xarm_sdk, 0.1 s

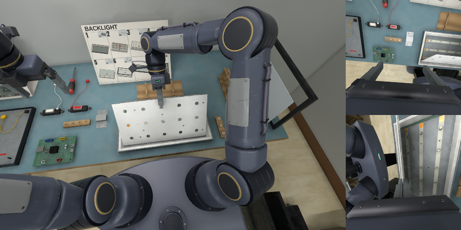R 392 -12 189, -53 1 -85, 85 -2 -53, 1. L 388 340 334, 0 0 -100, 0 -100 0, 110. Base. Head -8 62. Camera 37 -8 736, 47 -7 -88, -15 -99 0
right.set_servo_cartesian([392.0, -11.6, 188.8, -148.2, -0.1, 88.9])
right.set_gripper_position(6)
left.set_servo_cartesian([388.1, 339.5, 333.9, 180.0, 0.1, 0.0])
left.set_gripper_position(850)
base.move(0.0, 0.0, 0.0)
head.move(-8.5, 61.8)

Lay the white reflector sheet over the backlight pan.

right.set_servo_cartesian([390.6, -13.4, 185.3, -148.1, 0.0, 89.4])
right.set_gripper_position(0)
left.set_servo_cartesian([388.0, 339.7, 333.9, 180.0, 0.1, 0.0])
base.move(0.1, 0.0, 0.0)
